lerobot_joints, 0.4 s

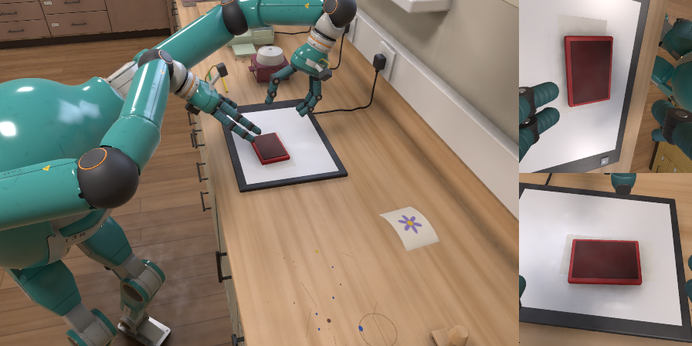R joints 140 2 -65 94 57 -82 160, 336 338 123, 48 56 -67, 80 -60 7, 126, tips 0 -75 146, 12 74 147, -12 74 147. L joints 155 102 -109 84 -48 115 -111, 414 415 150, -29 -35 -89, -58 -68 45, 75, tips 0 47 145, 12 -45 146, -12 -46 147. Torso joints 326. Camera 796 -318 660, -40 63 -66, 85 53 1
{"right_j1.pos": 139.9, "right_j2.pos": 2.5, "right_j3.pos": -64.9, "right_j4.pos": 93.8, "right_j5.pos": 56.8, "right_j6.pos": -81.5, "right_j7.pos": 159.6, "right_grip.pos": 100, "right_thumb_x.pos": 0.0, "right_thumb_y.pos": -75.2, "right_thumb_z.pos": 145.6, "right_index_x.pos": 11.5, "right_index_y.pos": 73.9, "right_index_z.pos": 146.9, "right_middle_x.pos": -11.5, "right_middle_y.pos": 74.2, "right_middle_z.pos": 146.6, "left_j1.pos": 155.0, "left_j2.pos": 102.3, "left_j3.pos": -108.9, "left_j4.pos": 83.6, "left_j5.pos": -47.9, "left_j6.pos": 115.2, "left_j7.pos": -110.7, "left_grip.pos": 60, "left_thumb_x.pos": 0.0, "left_thumb_y.pos": 46.6, "left_thumb_z.pos": 145.5, "left_index_x.pos": 11.5, "left_index_y.pos": -45.3, "left_index_z.pos": 146.5, "left_middle_x.pos": -11.5, "left_middle_y.pos": -46.1, "left_middle_z.pos": 146.8, "t1.pos": 326.1}

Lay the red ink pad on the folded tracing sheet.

{"right_j1.pos": 141.1, "right_j2.pos": 3.0, "right_j3.pos": -64.1, "right_j4.pos": 94.3, "right_j5.pos": 58.1, "right_j6.pos": -82.2, "right_j7.pos": 159.7, "right_grip.pos": 100, "right_thumb_x.pos": 0.0, "right_thumb_y.pos": -75.7, "right_thumb_z.pos": 145.6, "right_index_x.pos": 11.5, "right_index_y.pos": 73.1, "right_index_z.pos": 146.9, "right_middle_x.pos": -11.5, "right_middle_y.pos": 74.2, "right_middle_z.pos": 146.9, "left_j1.pos": 155.2, "left_j2.pos": 102.3, "left_j3.pos": -108.5, "left_j4.pos": 83.4, "left_j5.pos": -47.9, "left_j6.pos": 115.7, "left_j7.pos": -110.5, "left_grip.pos": 60, "left_thumb_x.pos": 0.0, "left_thumb_y.pos": 46.4, "left_thumb_z.pos": 145.2, "left_index_x.pos": 11.5, "left_index_y.pos": -45.2, "left_index_z.pos": 146.5, "left_middle_x.pos": -11.5, "left_middle_y.pos": -46.1, "left_middle_z.pos": 146.8, "t1.pos": 323.5}
